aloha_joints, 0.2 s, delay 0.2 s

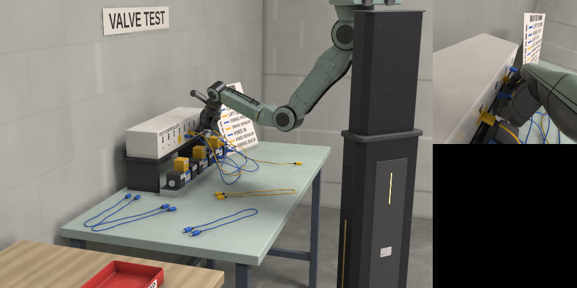R joints -33 31 79 -25 -78 77, 714 335 166, 19 36 -91, 80 -60 -7, 1, tips 24 41 128, 25 68 131, 8 54 76, -13 52 67. Torso joints 733. Base. Camera -1644 1250 748, 89 -38 -24, -39 -92 -1
[-0.578, 0.535, 1.376, -0.432, -1.363, 1.348, 0.01, 0.024, 0.041, 0.128, 0.025, 0.068, 0.131, 0.008, 0.054, 0.076, -0.013, 0.052, 0.067, 0.733, 0.000, 0.000, 0.000]

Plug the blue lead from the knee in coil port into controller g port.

[-0.584, 0.533, 1.364, -0.435, -1.325, 1.397, 0.00, 0.027, 0.058, 0.119, 0.028, 0.052, 0.120, 0.008, 0.054, 0.076, -0.013, 0.052, 0.067, 0.733, 0.000, 0.000, 0.000]
